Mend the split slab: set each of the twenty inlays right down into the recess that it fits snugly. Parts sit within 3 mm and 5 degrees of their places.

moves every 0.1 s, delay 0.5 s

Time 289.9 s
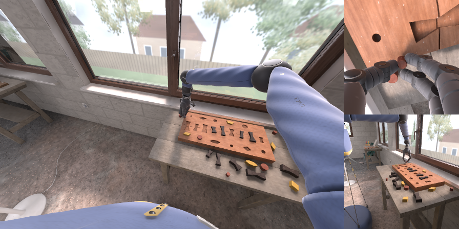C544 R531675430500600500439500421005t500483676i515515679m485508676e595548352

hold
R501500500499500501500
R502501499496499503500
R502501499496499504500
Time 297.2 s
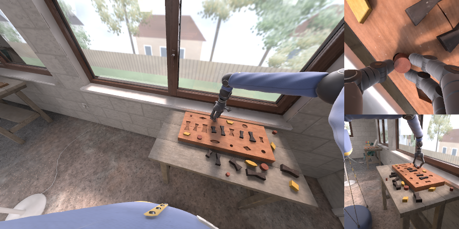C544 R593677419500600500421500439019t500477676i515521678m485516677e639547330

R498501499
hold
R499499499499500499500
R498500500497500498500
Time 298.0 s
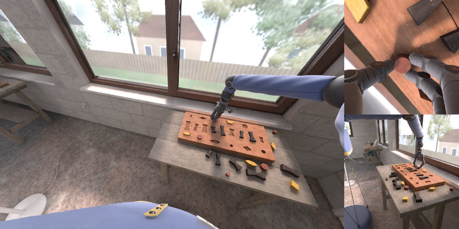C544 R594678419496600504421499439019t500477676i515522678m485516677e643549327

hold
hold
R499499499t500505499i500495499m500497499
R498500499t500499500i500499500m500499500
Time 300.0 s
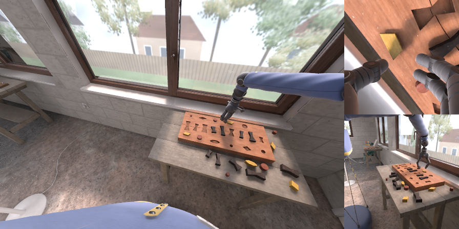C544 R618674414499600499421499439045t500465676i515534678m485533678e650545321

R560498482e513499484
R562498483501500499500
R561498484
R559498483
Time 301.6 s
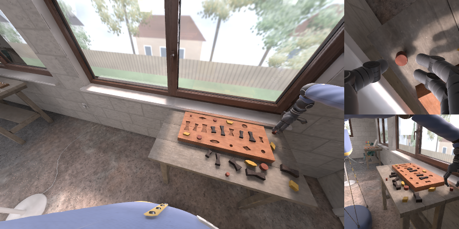C544 R710681392500600500421500439045t500465676i515534678m485533678e671552297

hold
R498497500
hold
hold
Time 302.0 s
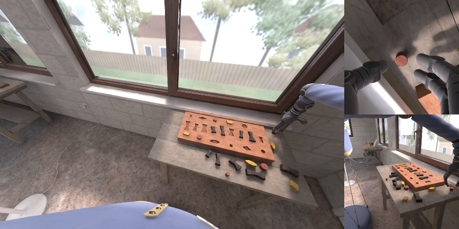C544 R710681392500600500421500439045t500465676i515534678m485533678e671552296

hold
R500505499t500505500i500494499m500496500
R501511499
R501514499t500505500m500496500
R500512499t500505500i500496500m500496500
R499509499t500505500i500496500m500496500
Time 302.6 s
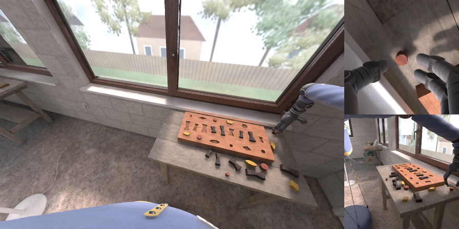C544 R710680392500600500421500439045t500465676i515534678m485533678e671552297

R499505499t500505500i500496500m500496500
Rt500505500i500496500m500496500
Rt500504500i500496500m500496500
R499498499t500504500i500496500m500496500
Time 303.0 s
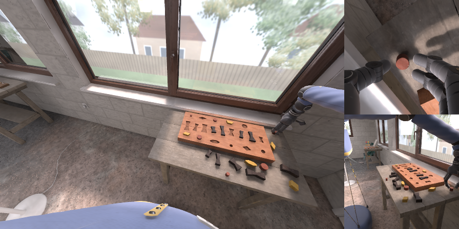C544 R711685392500600500421500439036t500470676i515529678m485529678e670555298

Rt500504500i500496500m500496500
R499498500t500504500i500496500m500496500
Rt500499500i500496500m500496500
R499498499t500502499i500499500m500499500
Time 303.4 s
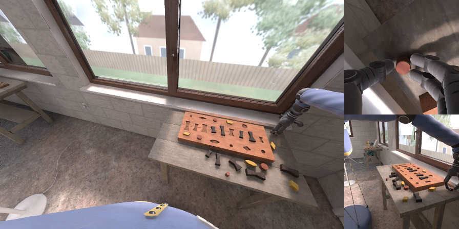C544 R711689392500600500421500439025t500476676i515524678m485524678e670557299

Rt500507497i500496498m500496498
R499497499t500513495i500494497m500494497
R499494499i500493497m500493497
R499486498m500492498
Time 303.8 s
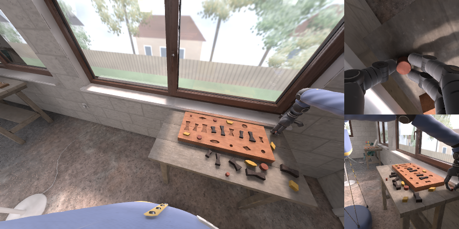C544 R711689393500600500421500439017t500480677i515520678m485520678e669558299

R496478496t500509497i500493498m500491497
R486470488
R475467480
R466476472500500501500e520482467
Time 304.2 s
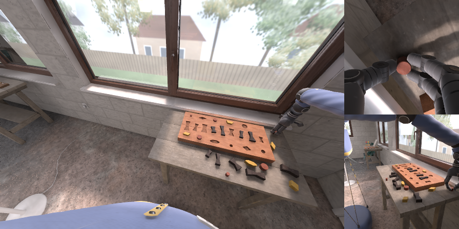C544 R711688393500600500421500439015t500482676i515519677m485520677e669557299

R458489466e519489465
R456497462e517496466
R455500459e516498465
R455501458
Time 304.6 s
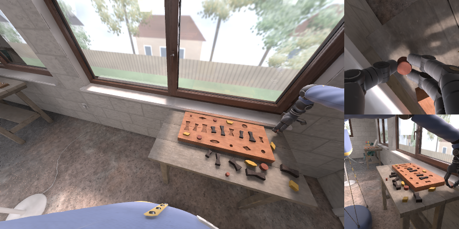C544 R709680390501600500421501439014t500482676i515518677m485520678e673551293

R455501459
R454500462
R455501465
R460502470e505501486
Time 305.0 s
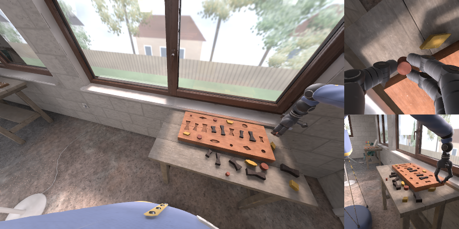C544 R693673377501600501421501439014t500482676i515518677m485520678e683543276

R467503474e503502490
R477503482
R489502490
R496498497
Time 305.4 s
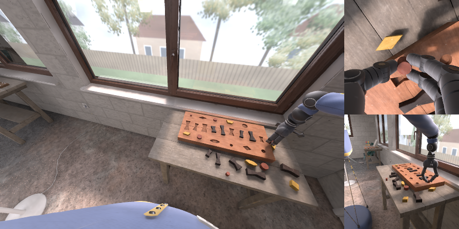C544 R673674360501600501421501439014t500482676i515517677m485520678e689543261

hold
hold
Rt500507498i500497499m500492498
Rt500505498i500498499m500493498
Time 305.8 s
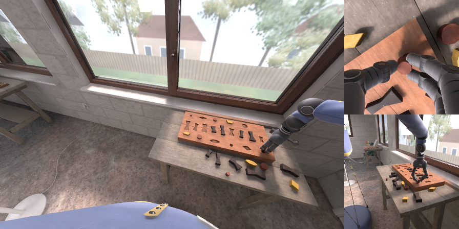C544 R659675349501600501421501439013t500482676i515517677m485520678e691543255

hold
R499499499t500506498
hold
hold
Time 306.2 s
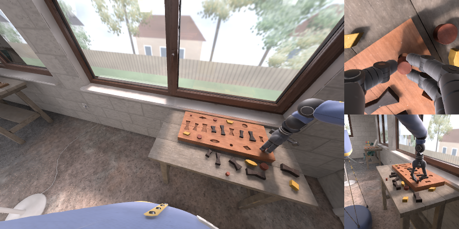C544 R658675348500600500421500439013t500483676i515517677m485520678e691544255

hold
R500499498501500501500i500496499m500495498
R501500497503500504500
R502502496505500505500
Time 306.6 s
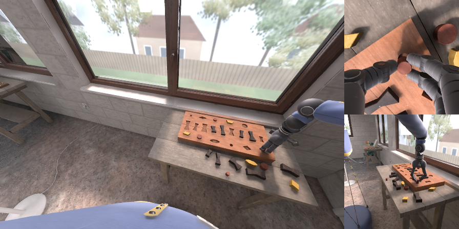C544 R659675348500600500421500439014t500482676i515518677m485520678e691544255

R501502496504500504500t500508497i500495498m500494498
R499501498i500494498m500493498
R499500500501500501500t500509497
R499500500
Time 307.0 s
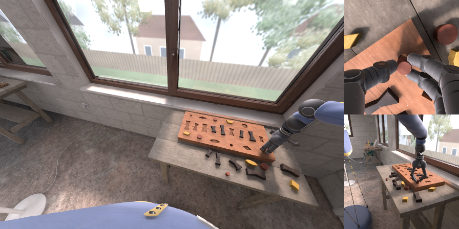C544 R659676347497600502421499439015t500482676i515519677m485520678e692544252

R499500499499500499500t500509496
R499499499498500498500
R498500500497500497500i500493498m500492497
R498501501496500496500
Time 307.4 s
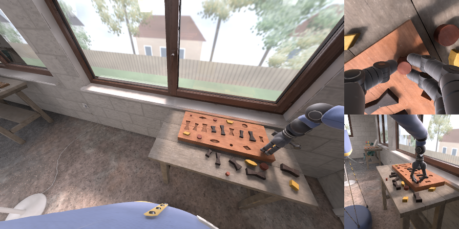C544 R659677347493600505421498439014t500482676i515519677m485520678e693546248

Rt500509497
R499499500
hold
hold
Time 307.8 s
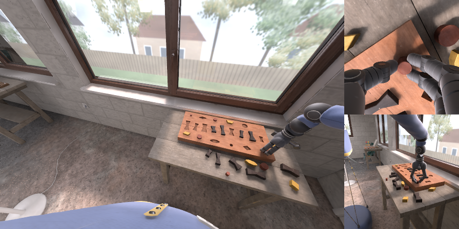C544 R659678347495600503421498439014t500483676i515519677m485520678e692546251

R499499500t500506497i500495498m500494498
R499500500t500502499i500498499m500498499
Rt500499500i500501500m500501500
Rt500498500i500502500m500502500
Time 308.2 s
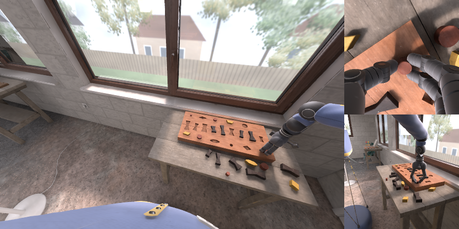C544 R659678347498600501421499439014t500483676i515519677m485520678e691546253

Rt500497500i500503500m500503500
R499497499t500494500i500504500m500504500
R499492498t500483500i500514500m500514500
R500487495t500483500i500514500m500514500
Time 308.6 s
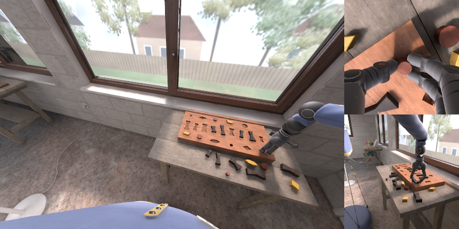C544 R659679347498600501421499439015t500482676i515519677m485521678e691546254

R504487485m500509500e503495486
R509490473500501500500t500495500
R514494460
R518498451499502499500
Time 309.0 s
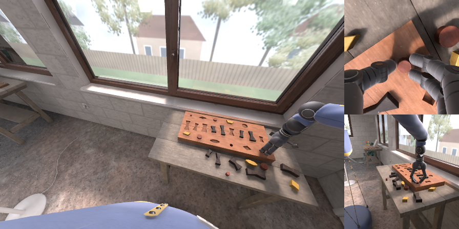C544 R659677347498600501421499439030t500474676i515526678m485527678e691545253

R520498447
R520499445500501499500
R519500445500502499500
R517502448499502499500
